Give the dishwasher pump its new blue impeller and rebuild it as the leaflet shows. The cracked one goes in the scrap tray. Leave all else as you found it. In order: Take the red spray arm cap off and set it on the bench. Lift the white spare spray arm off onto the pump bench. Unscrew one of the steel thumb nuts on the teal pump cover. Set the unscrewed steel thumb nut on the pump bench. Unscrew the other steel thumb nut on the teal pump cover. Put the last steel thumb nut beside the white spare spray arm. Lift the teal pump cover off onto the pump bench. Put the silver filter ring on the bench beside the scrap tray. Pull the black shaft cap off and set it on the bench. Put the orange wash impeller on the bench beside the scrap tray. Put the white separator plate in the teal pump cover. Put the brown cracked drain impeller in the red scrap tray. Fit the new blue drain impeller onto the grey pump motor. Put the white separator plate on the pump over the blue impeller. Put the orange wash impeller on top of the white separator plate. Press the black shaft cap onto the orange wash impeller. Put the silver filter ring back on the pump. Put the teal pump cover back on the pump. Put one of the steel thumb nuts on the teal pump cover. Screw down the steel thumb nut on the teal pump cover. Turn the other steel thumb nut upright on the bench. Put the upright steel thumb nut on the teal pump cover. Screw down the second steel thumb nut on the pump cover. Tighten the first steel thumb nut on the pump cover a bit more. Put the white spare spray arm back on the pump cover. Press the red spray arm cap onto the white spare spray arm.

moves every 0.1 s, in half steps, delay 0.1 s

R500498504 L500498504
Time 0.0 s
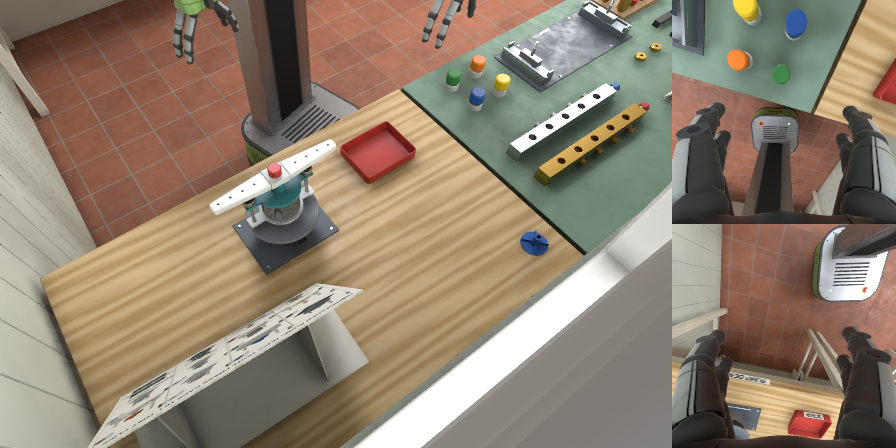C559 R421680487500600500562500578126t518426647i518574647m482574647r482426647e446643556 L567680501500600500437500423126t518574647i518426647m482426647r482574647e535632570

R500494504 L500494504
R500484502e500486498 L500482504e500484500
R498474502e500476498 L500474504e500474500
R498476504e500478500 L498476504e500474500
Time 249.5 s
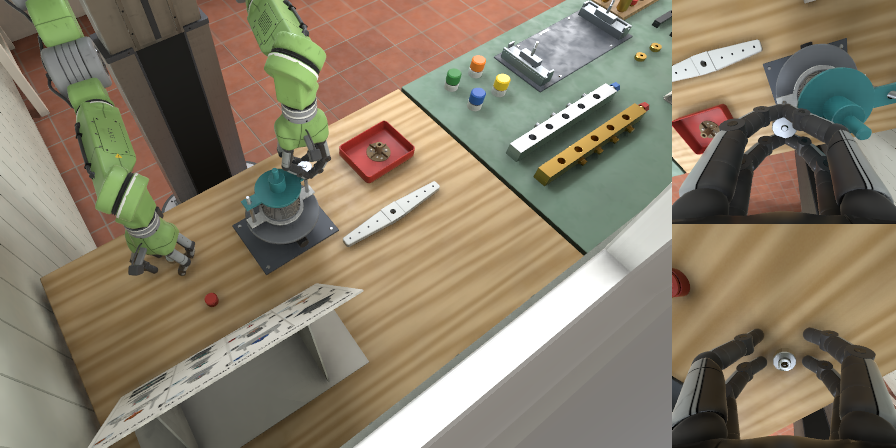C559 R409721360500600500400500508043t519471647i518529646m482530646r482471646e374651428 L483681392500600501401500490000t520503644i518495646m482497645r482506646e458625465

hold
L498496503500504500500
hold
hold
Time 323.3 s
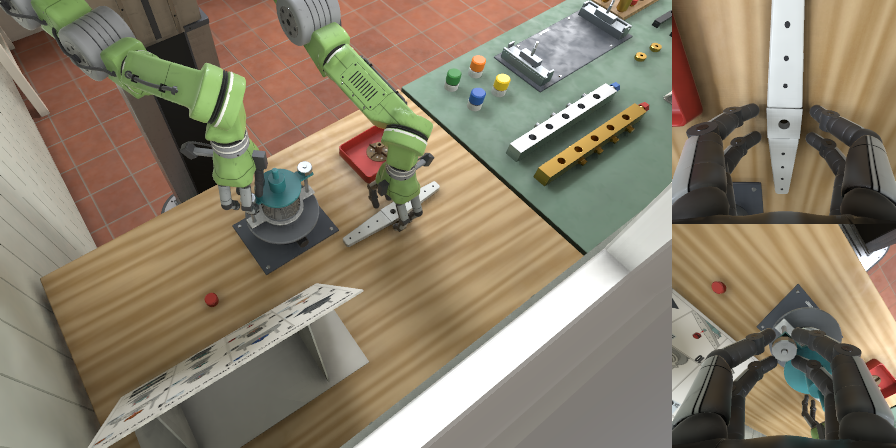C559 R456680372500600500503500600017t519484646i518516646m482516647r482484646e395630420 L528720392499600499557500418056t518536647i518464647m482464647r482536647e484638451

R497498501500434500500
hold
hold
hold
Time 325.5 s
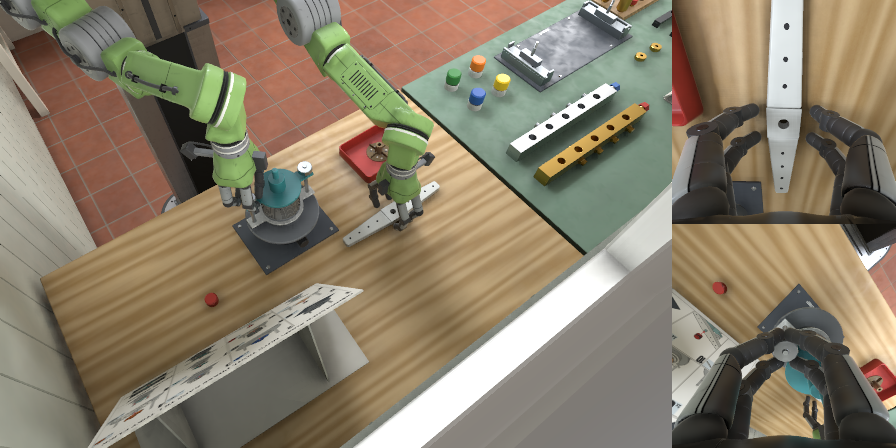C559 R456681372500600499528501596000t519495646i518507646m482511645r482494647e395632420 L529720392499600499557500418056t518536647i518464647m482464647r482536647e484638451

R498498503500582500500m500484494
R496498502501580498500m500486494r500517491e503506495
R496496502501580498500
R498496503500580500500m500485493r500517491
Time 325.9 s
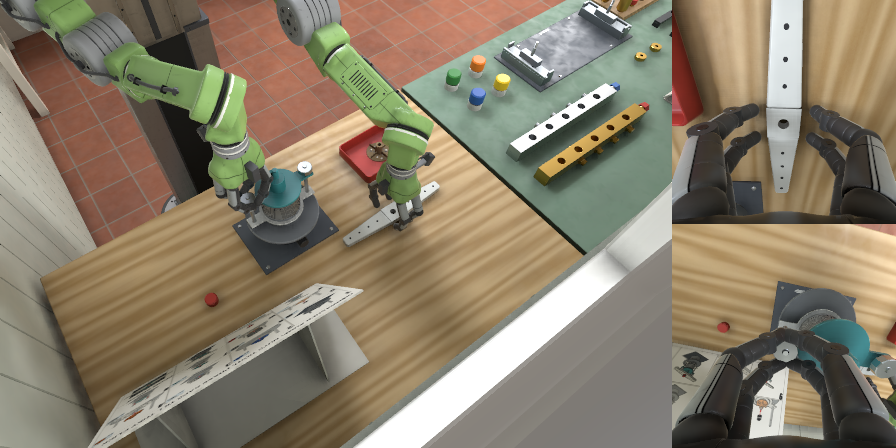C559 R455681372500600500577500564000t520498645i518505646m482509645r482496645e395634420 L529720392499600499557500418056t518536647i518464647m482464647r482536647e484638451

R499496502500580500500t499511494
R499496502500580500500
R497496501500580500500
R497496501498580499500
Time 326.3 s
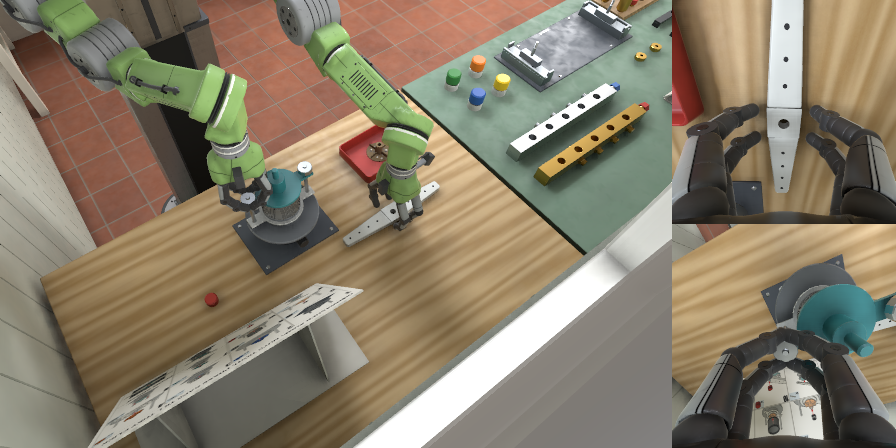C559 R455681372499600500599501510000t520497645i518505646m482509645r482496645e396637419 L528720392500600499557500418056t518536647i518464647m482464647r482536647e484638451

R498498499498580499500t499507496i500488494m500491496r500512494
R498498499500580500500t498509496i500486493m500489495r500514493
R498496499500580500500t498510495i500484492m500487494r500516492
R498498499500580500500t499512494i500483491m500485493r500518491
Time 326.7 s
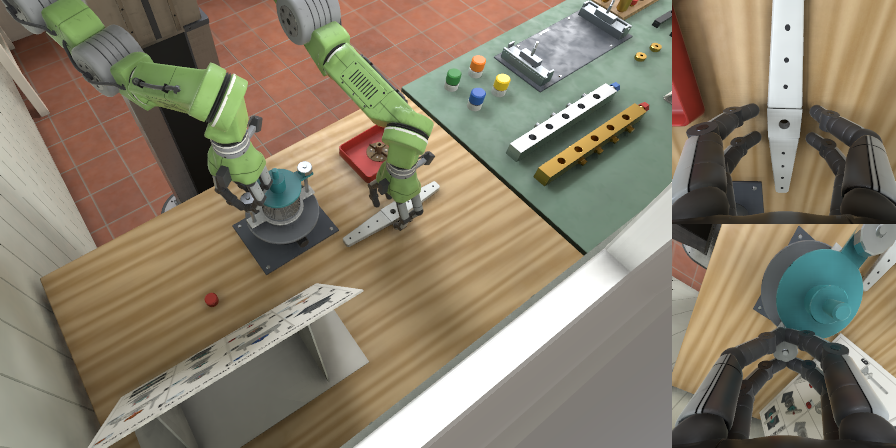C559 R455681373500600500589501453000t520497646i518505646m482509645r482496646e397640419 L529719392500600499557500418056t518536647i518464647m482464647r482536647e484637451

R497498498498580499500
R497496498498580499500
R497496498500580500500i500482491r500517490e503504495
R497496498500574500500
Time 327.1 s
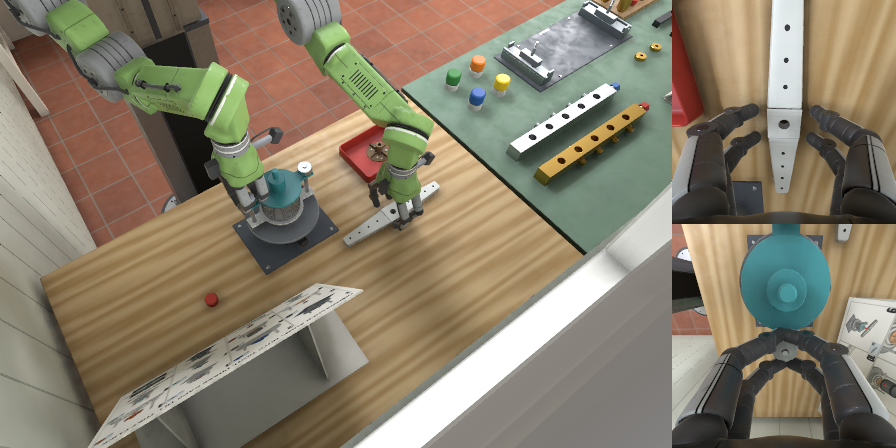C559 R455681373500600500548500412000t520496646i518505645m482509645r482497646e397642418 L529720392499600499557500418056t518536647i518464647m482464647r482536647e484637451

R497496498498548499500
hold
hold
R497498498500500500500
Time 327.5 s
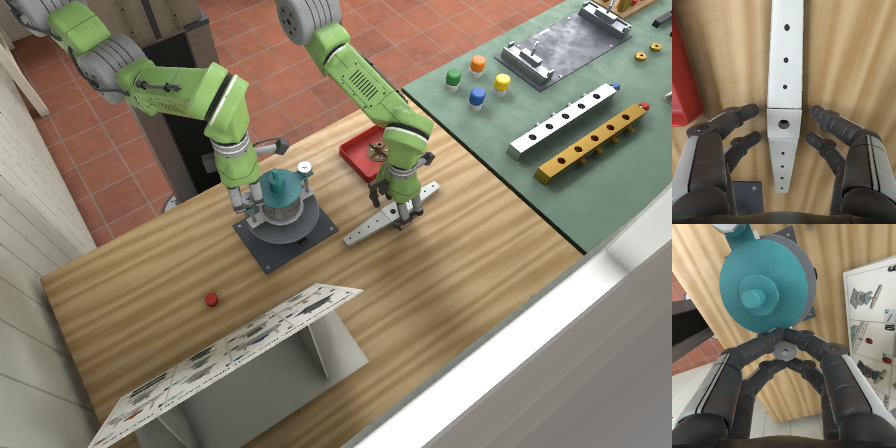C559 R455681373500600500529500404000t520495646i518505646m482509645r482497645e398643418 L529720392499600499557500418056t518536647i518464647m482464647r482536647e484637451

hold
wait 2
L497500501
L497502501
hold
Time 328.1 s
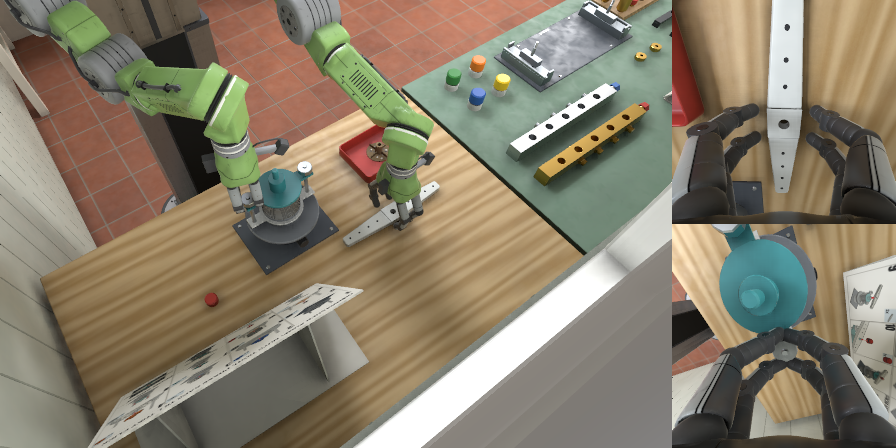C559 R455681373500600500528500404000t520495646i518505646m482509645r482497645e398643418 L529720392499600499557500418056t518536647i518464647m482464647r482536647e484637451

hold
L497498501
hold
Rt499512494i500485492m500487494r500514492
Rt499501497i500497496m500496498r500502497
Rt499489499i500510500m500507501r500488500
